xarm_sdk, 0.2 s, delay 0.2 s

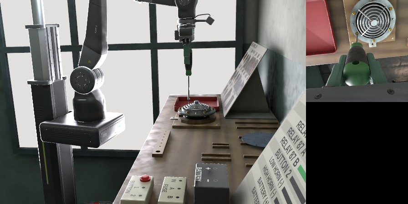R 518 -6 228, 0 0 -100, 20 -98 0, 31. Base. Camera 893 -1253 378, -38 90 -23, 93 38 -4
arm.set_servo_cartesian([517.8, -5.9, 228.2, 179.9, 0.0, 11.3])
arm.set_gripper_position(243)
base.move(0.0, 0.0, 0.0)

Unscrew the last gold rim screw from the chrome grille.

arm.set_servo_cartesian([518.7, -2.9, 227.3, 179.8, 0.1, -39.2])
arm.set_gripper_position(165)
base.move(0.1, -0.1, 0.0)
